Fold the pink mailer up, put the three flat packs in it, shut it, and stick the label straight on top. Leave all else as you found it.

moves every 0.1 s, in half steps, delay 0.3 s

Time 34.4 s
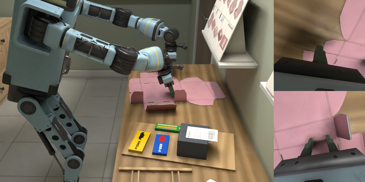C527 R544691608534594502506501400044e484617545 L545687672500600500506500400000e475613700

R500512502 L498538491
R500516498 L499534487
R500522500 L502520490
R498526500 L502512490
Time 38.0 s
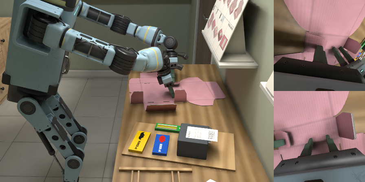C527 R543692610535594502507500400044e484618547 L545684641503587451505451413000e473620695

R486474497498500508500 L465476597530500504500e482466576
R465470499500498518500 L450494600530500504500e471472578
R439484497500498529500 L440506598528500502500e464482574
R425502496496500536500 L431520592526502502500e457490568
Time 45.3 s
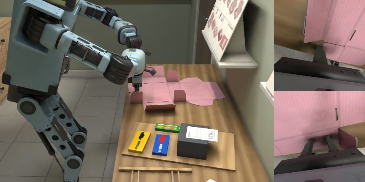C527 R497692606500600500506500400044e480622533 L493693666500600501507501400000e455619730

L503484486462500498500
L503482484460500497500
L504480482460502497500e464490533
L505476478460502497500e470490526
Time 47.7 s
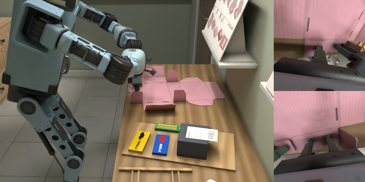C527 R497692606500600500506500400044e480622533 L495688636503587450506450413000e453625727

R502502502 L502468519511528488500
R511476506500500500526 L503476515511530486500
R544470522 L499478514513530486500
R574482534500500500530e518478549 L495478515513532486500e514472501
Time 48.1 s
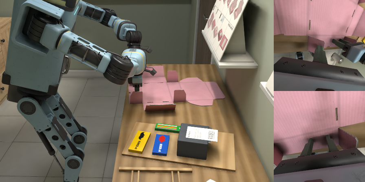C527 R497692606499600500506500400049e480622533 L495678642503589454491455411000e453619732

R586500537e517484563 L493480513513532488500
R584506536500500500516e510490566 L493482513513532488500
R562516528 L487486512513532488500
R535526516 L483488511512532490500
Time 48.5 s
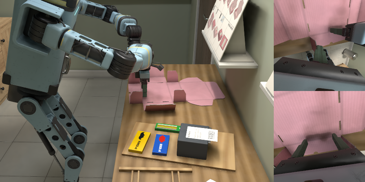C527 R511688613499600500506500400093e484618542 L494673645502593463465466413000e455614732

R513528507 L478492506512534492500
R503522503 L475496501512534492500
R500518500 L474502498512532492500
R498522500 L474506498512532492500
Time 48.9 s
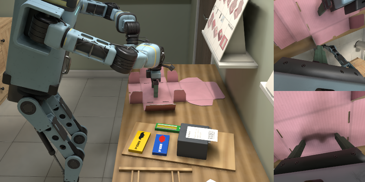C527 R520692617499600500506500400100e484619552 L490669647502596471441477422000e457610732

R498528500 L476510499512534492500
R498530500 L480512500511534494500
R498532500 L482516500513534497500
L486520499513534497500e516496483
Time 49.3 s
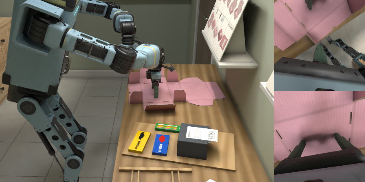C527 R520692617500600500506500400099e484619552 L484670646502598479422488438000e459610730

L492524500511534496500e516496483
L496524501511534496500
L498526502513534499500
L502524502513534499500
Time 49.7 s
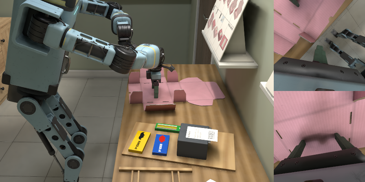C527 R520692617500600500506500400099e483619552 L480674646501599488408496460000e462609727

L502526502510534500500
L502524500508530500500
L502516500506518499500
L502508500504508501500
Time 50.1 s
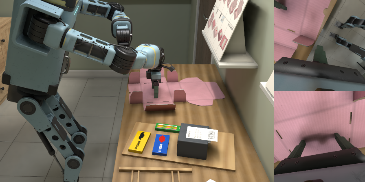C527 R520692617500600500506500400099e484619552 L479680646500600497401500485000e465610722

hold
hold
hold
hold
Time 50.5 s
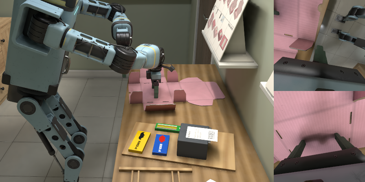C527 R520692617500600500506500400099e484619552 L479682646500600500400500494000e466611720

hold
L507500504
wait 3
L513516499
L519530498
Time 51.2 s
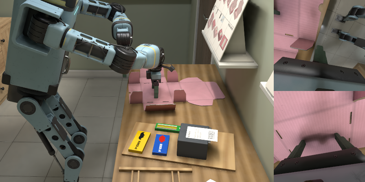C527 R520692617500600500506500400099e484619552 L479681646500600500400500494000e466611721

L515530499
L510518500
L510502500
L512490501
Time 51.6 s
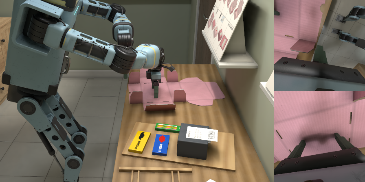C527 R520692617500600500506500400099e484619552 L481685646500600501400500494000e466613719

L516482501
L518478502
L524478503
L528478504
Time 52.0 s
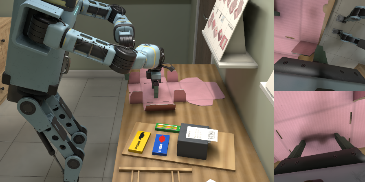C527 R520692617500600500506500400099e484619552 L483685646500600500400500494000e467612719

L534478503
L536478502
L540482503e509480496
L544486503
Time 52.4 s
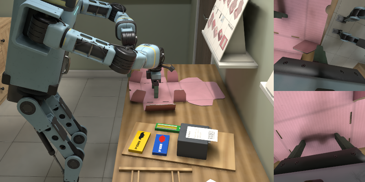C527 R520692617500600500506500400099e484619552 L487680646499600500400499494000e468609719

L546490504
L546494504
L546500504
L546504504
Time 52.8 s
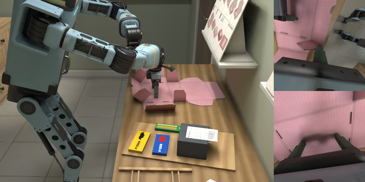C527 R520692617500600500506500400099e484619552 L494676647499600500400499494000e470606718

L542510503
L538512504
L530514504
L522512503
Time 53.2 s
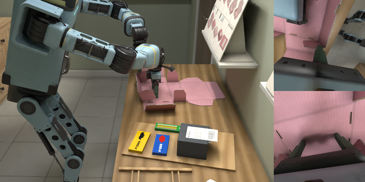C527 R520692617500600500506500400099e484619552 L502675647499600500400499494000e471606715

L514510503
L508508502
hold
hold
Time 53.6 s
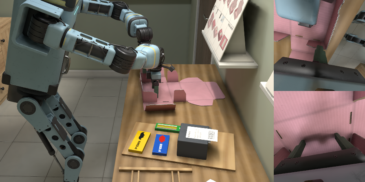C527 R520692617500600500506500400099e484619552 L507677647500600500400500494000e472606714

L502480502498500500514
L506454501498500500540
L534456503500498500540
L565472504500500500540e518476475
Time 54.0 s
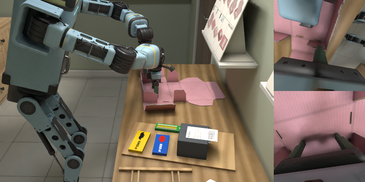C527 R520692617500600500506500400099e484619552 L507675648500600500400500494003e472605714

L585488504500500502540e522484462
L595500506500500500540e523494452
L597508506500500500540e522502443
L599510507500500500535e522504433
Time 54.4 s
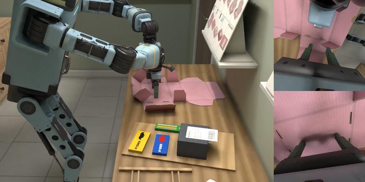C527 R520692617500600500506500400099e483619552 L519667648500600500400500494061e475601710

L585538506e519516430
L562562505e510528435
L534566505
L514554503
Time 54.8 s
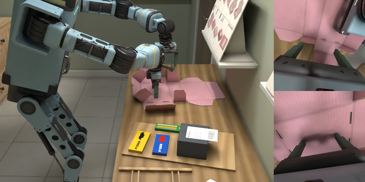C527 R520692617500600500506500400099e484619552 L539671649499600500400499494110e480602696

L504538501
L504518499
hold
hold
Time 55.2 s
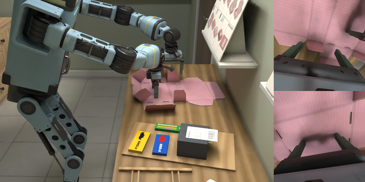C527 R520692617500600500506500400099e484619552 L543682650499600500400499494110e479608689

L502504502
hold
L502506500
L500516500
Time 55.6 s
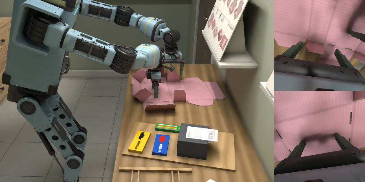C527 R520692617500600500506500400099e484619552 L543682650500600500400500494110e479608689

L498524500
L498526500500502500500
L498520500
L496506501500500500500
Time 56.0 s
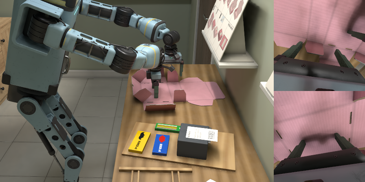C527 R520692617500600500506500400099e484619552 L542685650500600500400500494110e479609688

L493490503
L491482502
L492482500
L488484499
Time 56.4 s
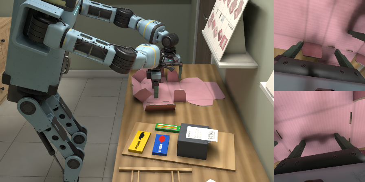C527 R520692617500600500506500400099e484619552 L540685650500600500400500494110e479610690

L484482499
L478482499499500504500
L474484498500500508500
L469486500499500512500
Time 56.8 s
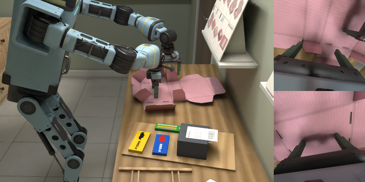C527 R520692617500600500506500400099e484619552 L538680650501600500400501494110e478607695

L464486496498500518500e502488509
L462486498499500524500
L459486499500500531500
L460490497497500532500
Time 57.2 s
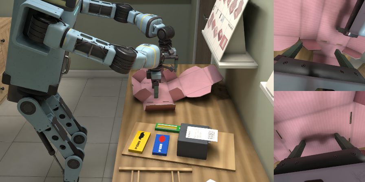C527 R520692617500600500506500400099e484619552 L533675649496600499400496494110e478605699

L460496497498500528500
L462504498499502522500
L465510499499502516500
L467516499498500508500
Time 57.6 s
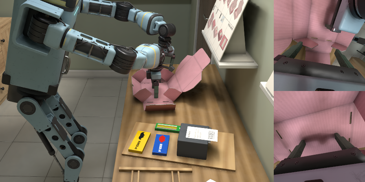C527 R520692617500600500506500400099e484619552 L525671649478598498403478494110e479604698

L467520501500500500500
L465522501501500496500
L467522499501500496500
L478522499500500490500
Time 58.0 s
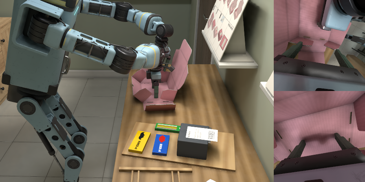C527 R520692617500600500506500400099e484619552 L518672648476597498403476495110e477605702

L488518499501500486488
L500516502
L510512502499500506479
L516516501e506500483
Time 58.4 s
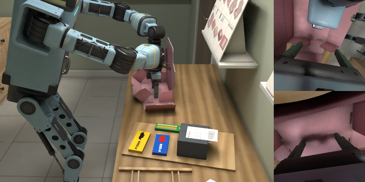C527 R520692617500600500506500400099e484619552 L513675648486599499401486495108e474606708

L518516502501498506489
L520518502500500502500
L518520502500500500489
L520522504500500498500
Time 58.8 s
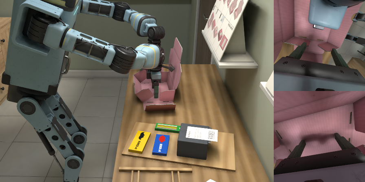C527 R520692617500600500506500400099e483619553 L515675648484599499402484494075e475606706

L520520504499500494491
L522524505501500488500
L520524504501500484492
L520528504501500476500
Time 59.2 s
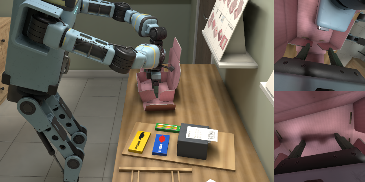C527 R520692617500600500506500400099e483619553 L517676648486599499401486494052e475606705

L518526504500500469500
L512528503500502480500
L507528504
hold
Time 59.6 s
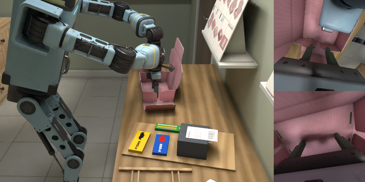C527 R520692617501600500506500400099e483619553 L520677648505600500400505494042e474606709

hold
L501528504499500512503
L499530504499500522496
L499530504499500524500
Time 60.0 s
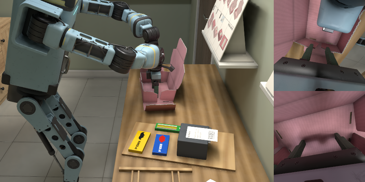C527 R520692617501600500506500400099e483619553 L520677648509600500401509494042e473606710

R498528498500500502488 L502526502499500524500
R499508496 L501528504499500524500
R501480494500500502468 L501526504500500520500
R506442493 L503526505499500512500
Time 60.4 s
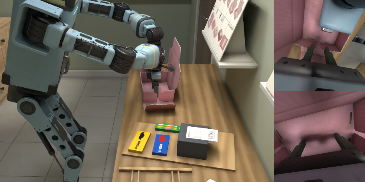C527 R520692617501600500506500400098e483619553 L519677648493600500400493494036e475607706

R510412490500500500470e518454473 L502526502499500506503
R509412475502500500500e516452463 L502526502500498502503
R513422460502500498469 L502526502500498500503
R515442438507500495500 L502526502500500500503
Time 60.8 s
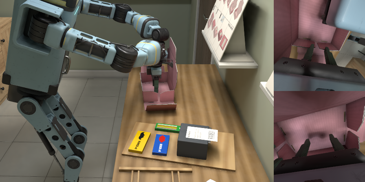C527 R521681615500600500506500400052e486614548 L519677648483599499402483495036e476607703

R516466417509502494478 L502526502500500500503
R518484406512502492500 L503526503500500498503
R518496406514502491493e467496397 L503526503500500498503
R520502406514502491500e460496401 L502526502500500500503
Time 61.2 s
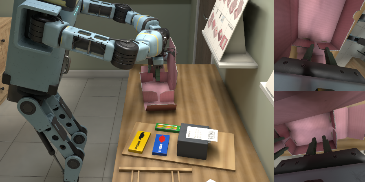C527 R524666602505600505505505400007e485607531 L519677648483599499402483495037e476607703

R520504406512502490500e454498410 L502526502500500500503
R519512404512502490500e449500415 L503528503500500500497
R521518404512502490500
R524532409514502491500 L502526502
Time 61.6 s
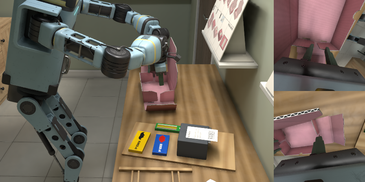C527 R527665581513598515505515401000e477607510 L519677648483599499402483495039e476607703

R524542417514502491500
R520548427512502490500
R516548442512502492500
R511558486515500497500
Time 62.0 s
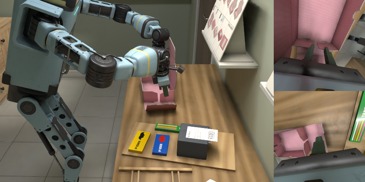C527 R532671561520595525505525403000e465608495 L519678648483599499402483495033e476607703

R504566529518500500500
R498558549518500500500e504532519
R498540549514500501500
R501528545508500502500
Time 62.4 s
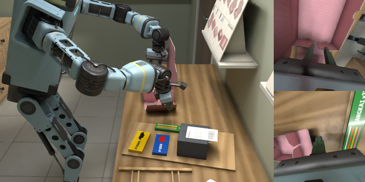C527 R534683557524590536505536407000e461614493 L519678648483599499402483495033e476607703

R501522541
R501516535
R500506531
R499492522
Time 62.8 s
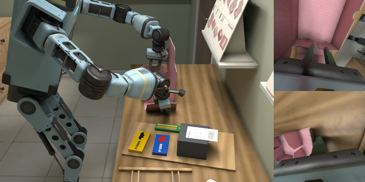C527 R533690567523588542505542410000e463619498 L519678648483599499402483495033e476607703

R500480518
R499470522
R498462526502500500514
R499460533502500498507
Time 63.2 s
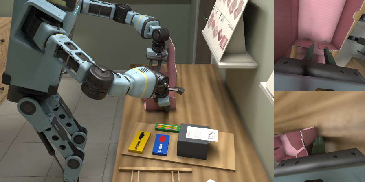C527 R533688571523588542505542409000e464619500 L519678648483599499402483495033e476607703

R500466539503502497515
R500476539501502496500e514490509
R500482539501500496529
R498490536505500497500
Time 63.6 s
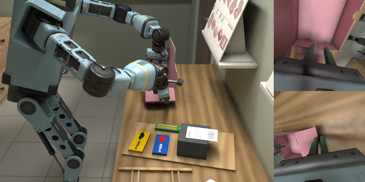C527 R532679577525587542505542410012e466617500 L519678648483599499402483495033e476607703

R499496533509502498513
R499500533509502496500
R500502539509504494500
R498504547508504493500
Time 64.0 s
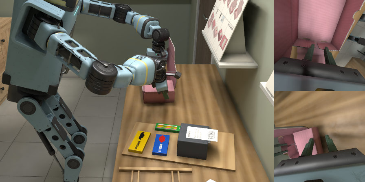C527 R532676584528585545505545411047e467616501 L519678648483599499402483495033e476608703

R497504551505502495500
R498506538503502497500
R503506517500502498503
R503504503500500500503
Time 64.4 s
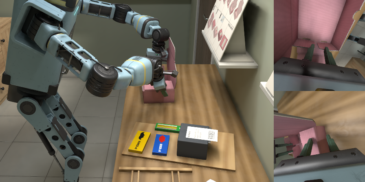C527 R531675593534580549505550414047e468620505 L519678648483599499402483495033e476608703

R504502499500500502495
hold
R502504500
R502504500
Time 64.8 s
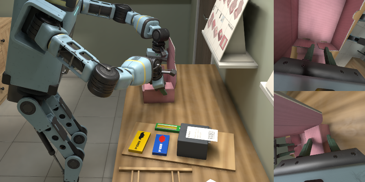C527 R531676595535580549505551414045e468621506 L519678648483599499402483495033e476608703

hold
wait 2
R505512503484502497503
R507518504469504491500
R507518506466504489495
